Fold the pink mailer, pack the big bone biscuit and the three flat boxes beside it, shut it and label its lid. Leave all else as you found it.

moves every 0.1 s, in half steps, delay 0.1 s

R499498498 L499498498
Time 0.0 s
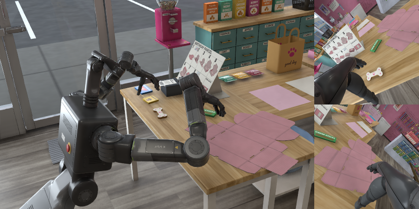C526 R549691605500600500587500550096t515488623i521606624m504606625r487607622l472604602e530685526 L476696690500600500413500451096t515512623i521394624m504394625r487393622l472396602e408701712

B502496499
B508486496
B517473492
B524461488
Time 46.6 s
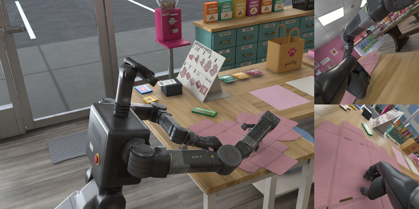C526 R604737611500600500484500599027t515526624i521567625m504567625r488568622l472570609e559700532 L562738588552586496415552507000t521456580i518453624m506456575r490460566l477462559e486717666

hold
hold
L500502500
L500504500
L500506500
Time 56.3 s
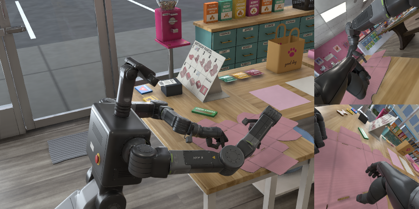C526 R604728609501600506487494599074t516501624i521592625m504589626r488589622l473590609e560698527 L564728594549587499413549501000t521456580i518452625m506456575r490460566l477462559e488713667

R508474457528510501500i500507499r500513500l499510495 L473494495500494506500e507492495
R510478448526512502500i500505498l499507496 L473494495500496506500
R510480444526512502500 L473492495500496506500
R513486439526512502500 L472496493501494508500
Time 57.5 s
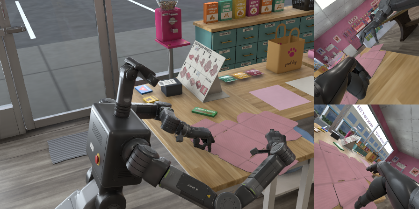C526 R613719578507581559509441580096t515488623i521601626m504607626r487607622l472602603e551719488 L548727590536593504407536490000t521456580i518452625m506456575r490460566l477462559e493713661

R505504460527508493500 L474500492501492508500
R504506463525508493500 L474500492498494507500e512496485
R503504465526508495500 L473500495498494507500e511490490
R503506465528508495500 L473502495498494507500e513486489
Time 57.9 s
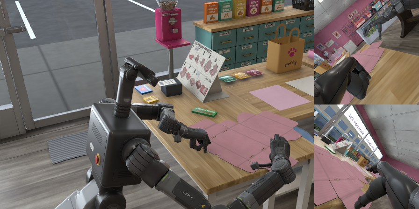C526 R615719570514568572510426567096t515488623i521601626m504607626r487607622l472602603e544727483 L543727588531595504406531485000t521456580i518452625m506456575r490460566l477462559e496712658

R503508467527508493500 L473502490499494509500e514486487
R503512467525508493500 L473504490499492509500e514488485
R504512469525506493500 L473502490498492507500e514486485
R502514470526506495500 L473504490498494507500e516472490
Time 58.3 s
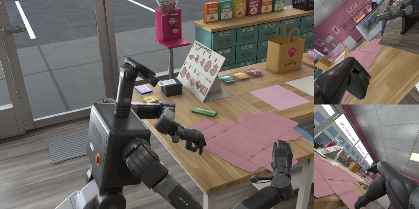C526 R616721563521551583510414550096t515488623i521601626m504607626r487607622l472602603e537735482 L537728587525597505405526480000t521456580i518452625m506456575r490460566l477462559e499709655

R503512472528508495500 L476504491498494507500e519456493
R501514472525508493500 L476506491500494506500e518452492
R498514475523506494500 L478506493500494506500e516458490
R497512480518506496500 L481502494500494506500e512466492
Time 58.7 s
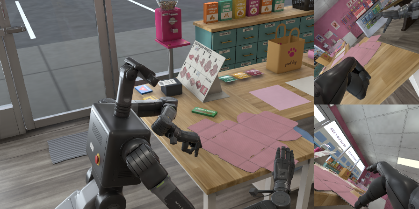C526 R618723557528534590509406533096t515488623i521601626m504607626r487607622l472602603e532743487 L532729584521598505405521475000t521456580i518452625m506456575r490460566l477462559e502702653

R498510488514504497500 L484502495499496504500e508476493
R500504494 L490500497499498503500
hold
R498496501
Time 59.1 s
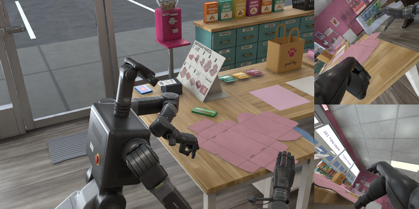C526 R618726553531524592508403522096t515488623i521601626m504607626r487607622l472602603e529746490 L529730583517598505406518472000t521456580i518452625m506456575r490460566l477462559e504696652

hold
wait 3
R497496503 L496498501
R497494503
hold
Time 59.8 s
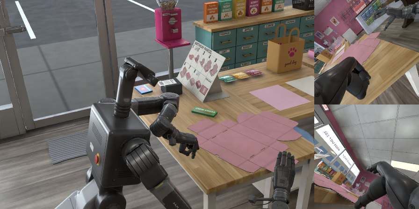C526 R618725554531524592508403523096t515488623i521601626m504607626r487607622l472602603e529746490 L529730583517598505406518472000t521456580i518452625m506456575r490460566l477462559e504697652

hold
hold
Lt502498501i499495502
Lt514486507i498472504m500498516r500501507l501500501
Lt526471508i500439497m498474544r499492533l500500515
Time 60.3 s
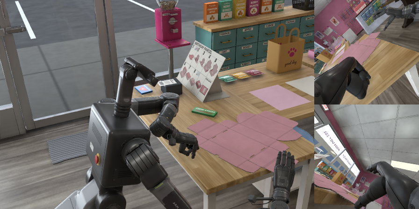C526 R618725554531524592508403523096t515488623i521601626m504607626r487607622l472602603e529746490 L529730583517598505406518472000t522455581i517450625m506456575r490460566l477462559e504697652

Lt531460502i507417477m498422545r495451553l492476541
Lt523457490i509428467m499401516r493406532l482435537
Lt510466484i509457471m501416483r494404498l482419510
Lt500480487i505483483r497440477l488443490
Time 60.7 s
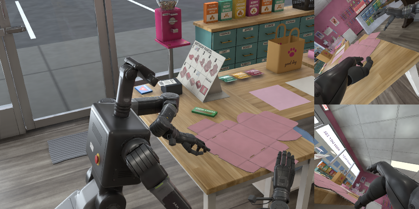C526 R618725554531524592508403523096t515488623i521601626m504607626r487607622l472602603e529746490 L529730583517598505406518472027t558410585i523366607m504372621r484393620l466422605e504697652

Li503496495m500488489l498477487
L496498501t497497497i501498498m500497496r500495494l501493493
R498506501 L497502503l501495495e499494504
R499520503 L496510506500502500500t500499500l500496496
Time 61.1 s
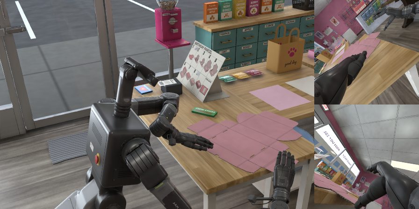C526 R618725554531524592508403523096t515488623i521601626m504607626r487607622l472602603e529746490 L529730583517598505406518472028t555396574i526358599m504348603r483356598l460381588e504697652

R498532505499500498500 L495518510t500500501l500497498e494486515
R497534510 L494526513499502498500i500498497e493476517
R499526515 L494530515501502497500e493470517
R501512521 L494532515501504497500t501500500l500500499e491482518
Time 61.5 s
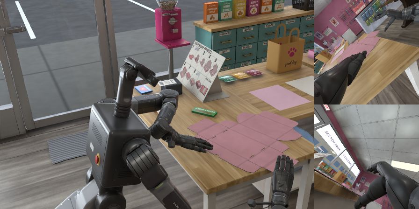C526 R618732555531524592507403523096t515488623i521601626m504607626r487607622l472602603e529748492 L529735585518598505405519474029t556396574i526357598m504347602r483355597l460377585e503694654

R503502528 L494532515i501499498l500501500
R506500536 L494534515499502498500
R512496542 L494532515499502498500i500499498
R516496545 L494530513499504498500t499500500i500498497l500499500
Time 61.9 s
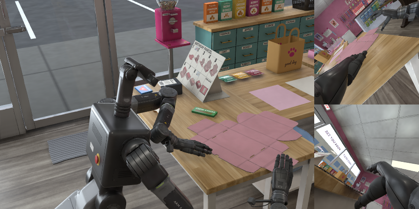C526 R619733561531524592507403523096t515488623i521601626m504607626r487607622l472602603e530748496 L528742588519598505405520476029t557396574i527358600m504347602r483355597l460378585e501693658

R513496544 L495526510e491506511
R511496537 L494520508501502497500
R507496525 L496510508l500500499
hold
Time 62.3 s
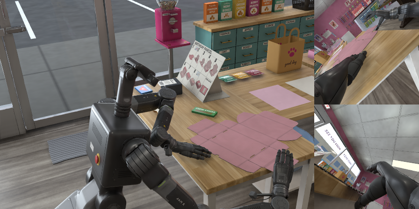C526 R622733569531524592507403523096t515488623i521601626m504607626r487607622l472602603e534746502 L527747590521598505405521478028t555396574i526359600m504347602r483355597l460377585e499695660

hold
Ll500499499
hold
R498496501 Ll499498498
R498488501 Ll499498498
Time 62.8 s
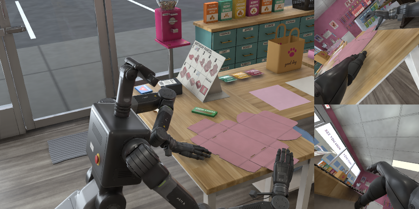C526 R623733570531524592507403523096t515488623i521601626m504607626r487607622l472602603e534746503 L527748591521598505405521478028t556396574i526359600m504347602r483355597l460377586e499695660

R498478501
R499470503e507492491
R499464503
R499462503 Ll500501501
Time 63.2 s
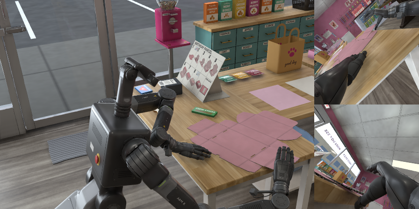C526 R623730570531524592507403523096t515488623i521601626m504607626r487607622l472602603e535745502 L527748591521598505405521478028t556396574i526359600m504347602r483355597l460376584e499695660

R497460503
R498460505
R498460505
R498460505
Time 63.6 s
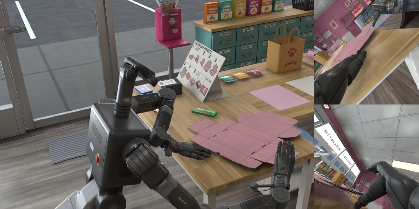C526 R623723571531524592507403523096t515488623i521601626m504607626r487607622l472602603e536744501 L527748591521598505405521478028t556396574i526359600m504347602r483355597l460377585e499695660

R498460505
R498462505502498499500
R497466503
R496474501
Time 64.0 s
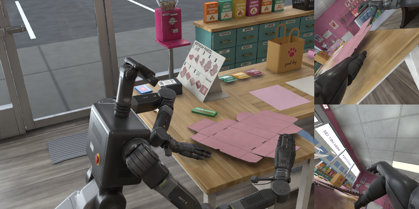C526 R623715572531524592507403523096t515488623i521601626m504607626r487607622l472602603e537742500 L527748591521598505405521478028t556396574i526359600m504347602r483355597l460377585e499695660

R498478501t499501500
R498486501
hold
Rt500501500
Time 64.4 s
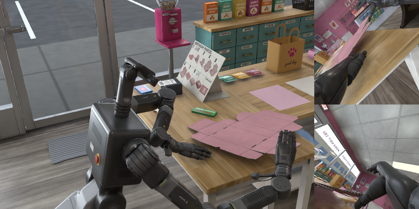C526 R623711572530523592507403522096t515488623i521601626m504607626r487607622l472602603e538741500 L527748591521598505405521478028t556396574i526359600m504347602r483355597l460377585e499695660

hold
hold
L508498510
Rt501501500 L517500519
Rt501500500l500502499 L521500524498500501500
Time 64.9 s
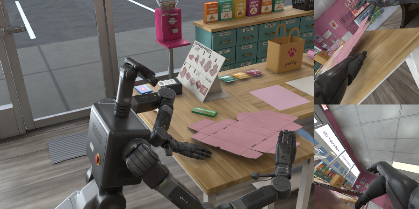C526 R623711572530523592507403522096t515488623i521601626m504607626r487607622l472602603e538741500 L529748592521598505405521478028t556396574i526359600m504347602r483355597l460377585e498695661

Rt500498499 L519500525
Rt500496498 L517500526
L517502526
L519502525
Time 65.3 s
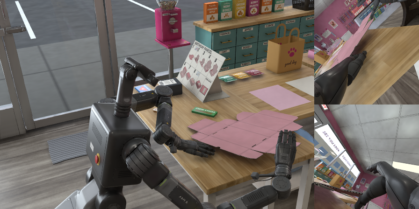C526 R623711572530523592507403522096t515485621i521601626m504607626r487607622l472604602e538741500 L533748597520598504405521478028t556396574i526359600m504347602r483355597l460377585e494694666

L520500523e485488518
Rt500499500 L514496516
Rt500503502
L498498501
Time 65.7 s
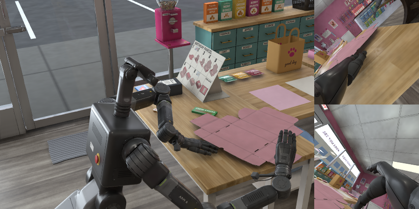C526 R623711572530523592507403522096t515484620i521602626m504607626r487607622l472604602e538741500 L536749601520598504405521478028t556396574i526359600m504347602r483356597l460377585e491692670

Rt500503502
Rt500502501
R498512501e499500498
R498540501
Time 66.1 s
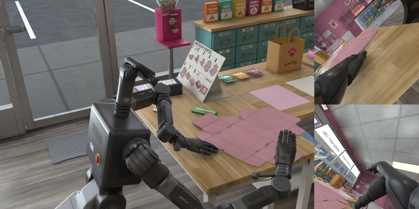C526 R623711572530523592507403522096t515488623i521602626m504607626r487607622l472604602e538741500 L536749601520598504405521477028t556396574i526359600m504347602r483356597l460377585e491692670

R499566498
R499578498
R498568494
R497546492
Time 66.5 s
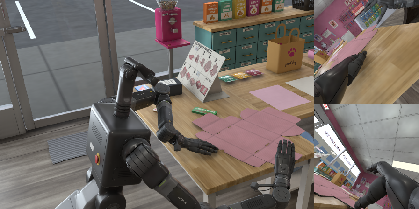C526 R623725571530523592507403522096t515488623i521602626m504607626r487607622l472604602e536744502 L536749601520598504405521477028t556396574i526359600m504347602r483356597l460377585e491692670

R494522470
R487510439
R483500421497500499500e482502443
R483496427496500501500
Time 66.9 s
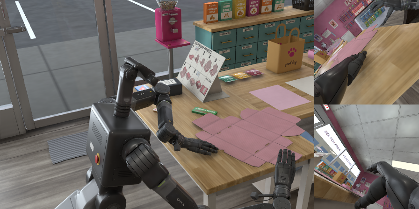C526 R622731563530523592507403522096t515488623i521602625m504607626r487607622l472604602e534745500 L536749601520598504405521478028t556396574i526359600m504347602r483356597l460377585e491692670

R487486451491496503500
R493468479482494504500
R494446500475492507500
R494428506473492507500
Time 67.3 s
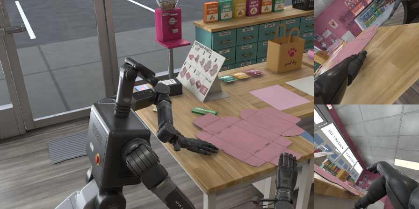C526 R620727554527532591508405531096t515488623i521602625m504607626r487607622l472604602e533743489 L536749601520598504405521478028t556396574i526359600m504347602r483356597l460377585e491692670

R493422509473492507500
R491424511473492507500
R490440514471492508500t500511502i500497500m500494500r500494500l500496502e535436467
R491464518472492505500t500516502i500491500m500489500r500489500l500492504
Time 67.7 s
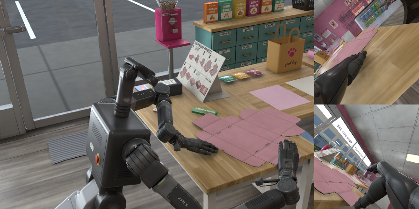C526 R619713556520551584511414550096t515488623i521602625m504607626r487607622l472604602e539733480 L536749601520598504405521477028t556396574i526358600m504347602r483356597l460377585e491692670

R490484525472492505500t500516501m500489500r500489500l500492504
R486494534472492503500t500511500i500495499m500489500r500489500
R483496544472494503500t500510500i500493499m500489500r500489500l500494503
R481498555472494503500t500513500i500490500m500488500r500489500l500490503
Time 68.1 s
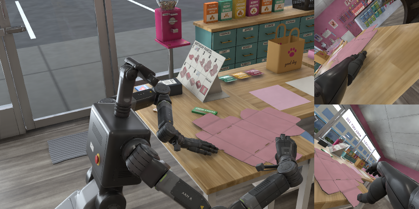C526 R616711561513568572510427567071t515506625i521592626m504593626r488593622l472596607e545723478 L536749601520598504405521477029t556396574i526358600m504347602r483356597l460377585e491692670

R480500564472492503500t500513500i500490500m500488500r500489500l500486502
R478502571472492503500t500510500i500489500m500488500r500488500l500486501
R477504576472494503500t500508500i500489500m500488500r500488500l500489500
R474506579473494503500t500502500i500489500m500494500r500495500l500496500e532466548
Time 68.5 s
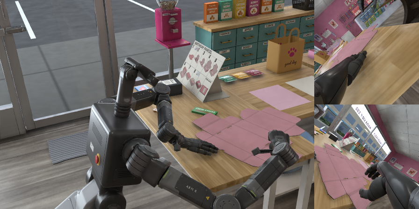C526 R612712574507582557509443581043t515520625i521579626m504577626r488578622l472579609e551716484 L536749601520598504405521477029t556396574i526358599m504347602r483356597l460377585e491692670

R474506579473492501500t500502500i500494500m500494500r500494500l500496500
R474508579471492502500t500502499i500498499m500498499l500496500
R476510578472492503500t500510498i500496499m500496499
R477510576473494503500t500501500i500499500m500499500
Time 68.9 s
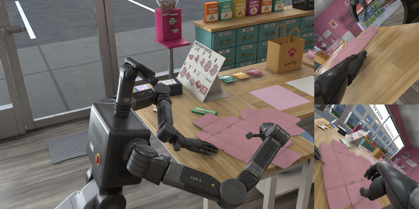C526 R607715589503592539505461592032t515524624i521571625m504571625r488571622l472573609e557709495 L536749601520598504405521477029t556396574i526358599m504347602r483356597l460377585e491692670

R476512572475494500500
R474516570475492500500
R474522570477492500500
R474528572477492500500
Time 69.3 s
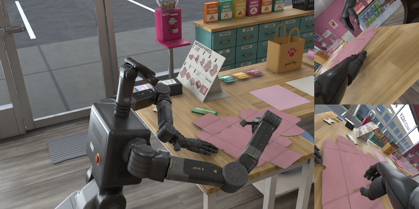C526 R603719604500598522500478598031t515524624i521570626m504570625r488570622l472572609e560704511 L536749601520598504405521477029t556396574i526358599m504347602r483356597l460377585e491692670

R475532570478492499500
R478530565478494499500
R479526556482494498500
R483520542487496498500
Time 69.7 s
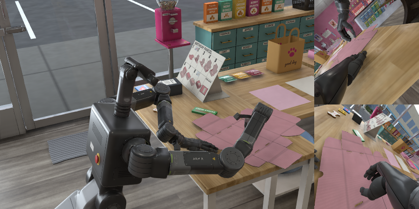C526 R598726617500600505495495600031t515524625i521570626m504570625r488570622l472572609e560699528 L536749601520598504405521477029t556396574i526358599m504347602r483356597l460377585e491692670

R490514525491498499500
hold
hold
R497496499
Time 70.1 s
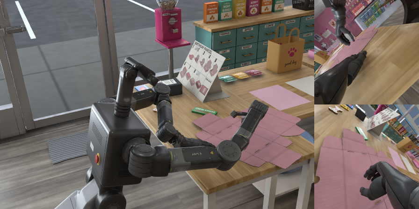C526 R596729622500600500493500600031t515524625i521570626m504570625r488570622l472572609e558697536 L536749601520598504405521477029t556396574i526358599m504347602r483356597l460377585e491692670

hold
Ri500501500
Rt500493501i501510500m500504500r500501500
Rt498473501i501527498m500519500r500511500l500505500
Rt498457494i500545490m500539495r500527499l498520497
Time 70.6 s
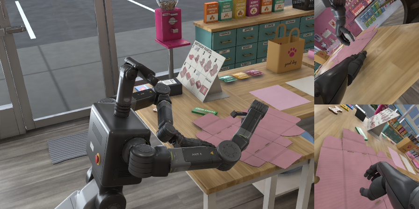C526 R596729622500600500493500600038t515520625i521575626m504572626r488571622l472572609e558697536 L536749601520598504405521477029t556396574i526358599m504347602r483356597l460377585e491692670

Rt500450482i500548483m500551485r500546491l496535490
Rt500464481r500548483l497542479
Rt501481487i500517489r500534484l498532479
Rt501493494m500510493l501517484 Li500498497
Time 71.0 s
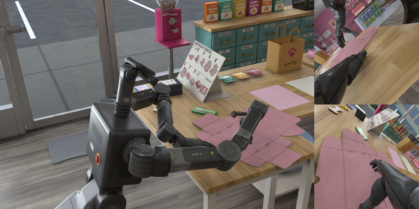C526 R596729622500600500493500600096t514466609i521628609m504625612r487626608l468618592e558697536 L536749601520598504405521477029t556396574i526358599m504347602r483356597l460377585e491692670

Rt501498497m500505496r500505496l501507492
R497498499l501503496 L496498501
R499504503 L494494513500508500500
R500510506 L490490527500518500500
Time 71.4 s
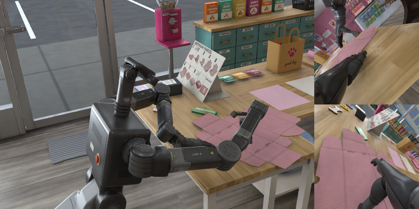C526 R596729622500600500493500600096t515464606i521630607m504630608r487630605l470624585e558697536 L536749601520598504405521478028t556396574i526359600m504347602r483356597l460377585e491692670

R502518512 L488486540500526500500
R503522516 L485482548500532500500i501498497
R503524516 L482480553500534500500e402460566
R503522514502498499500 L484478552500534500500
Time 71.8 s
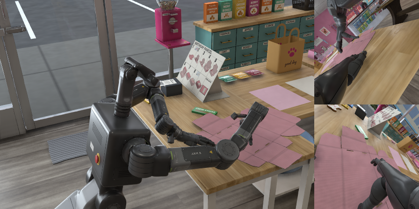C526 R597733625500600500493500600096t515464606i521630607m504630608r487630605l470623585e557698539 L534746610521598501402521497028t556396574i526359600m504347602r483356597l460377585e479688681

R503522509 L485480548500532500500
R503522509 L488482544498530501500
R503516508 L491486535498524501500
R502512506 L494488525499518498500
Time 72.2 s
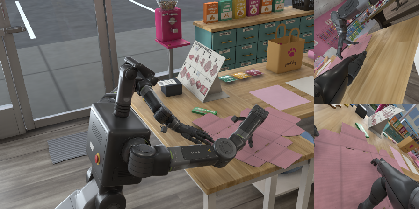C526 R598738628500600501492499600096t515464606i521630607m504630608r487630605l470623585e555699543 L531742619520598496404520519028t556396574i527359600m504347602r483355597l460377585e459681691

R501504502 L496494512
L499496503500502500500
hold
hold
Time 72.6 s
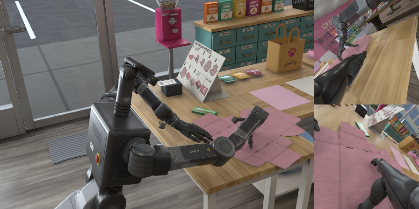C526 R599739629500600501492499600096t515464606i521630607m504630608r487630605l470623585e554699545 L530742622520598494405521525028t556396574i527359600m504347602r483355597l460377585e452679692

hold
L499498498
R499498496
R500498494501500502500 L501498496
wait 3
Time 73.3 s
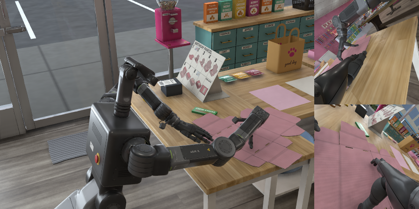C526 R599740628499600501492499600096t515464606i521630607m504630608r487630605l470623585e554699545 L530742622520598494405521525028t556396574i527359600m504347602r483355597l460377585e452679692

hold
R497500499
R497504499
R497508499
R497506499
R496506499
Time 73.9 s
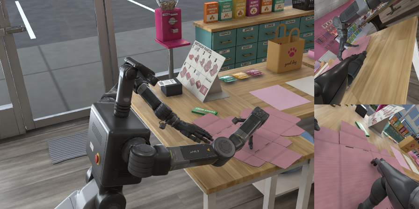C526 R599741628499600501492499600096t515464606i521630607m504630608r487630605l470623585e554699545 L530742622520598494405521525028t556396574i527359600m504347602r483355597l460377585e452679692

R497506499
R497506499499502498500
R500504500
R499504498m500500501
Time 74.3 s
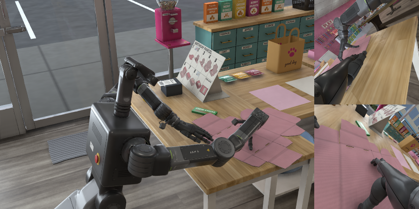C526 R599742629500600501493499600096t515463606i521630607m504630608r487630605l470623585e554700545 L530742622520598494405521525028t556396574i527359600m504347602r483355597l460377585e452679692

hold
hold
R497504497m499499501
R494504496t500501501
